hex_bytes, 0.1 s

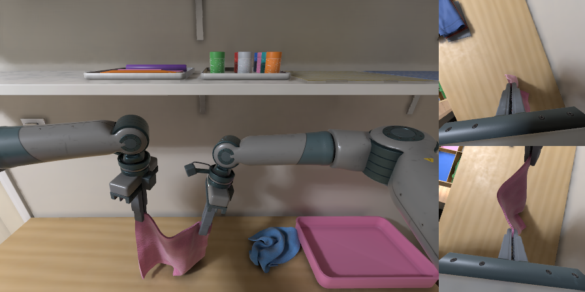R -47 466 411, -27 96 -8, -11 5 99, 3. L -223 411 411, -13 99 8, 23 -5 97, 3. Base. Head 0 25. Camera 1448, 0 43 90, 100 0 0

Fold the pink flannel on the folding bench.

7FF7DC7B07D574F83DFFF8307D683583F7A378FFD3800800800800800
